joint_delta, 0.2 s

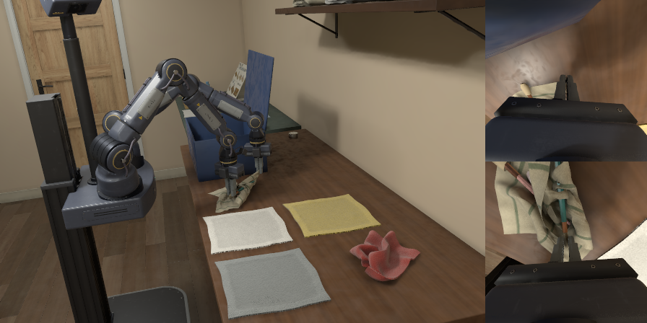R joints -35 57 -32 100 13 33 -38, 467 -102 40, 0 0 -100, 67 -74 0, 9. L joints -17 71 -13 56 -8 58 84, 622 69 47, 0 -1 -100, 92 -40 1, 2. Torso joints 546. Base. Camera 247 -1635 711, 17 93 -33, 98 -20 -8

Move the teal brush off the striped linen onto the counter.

R501496499511498495498497 L500500500500500500500499
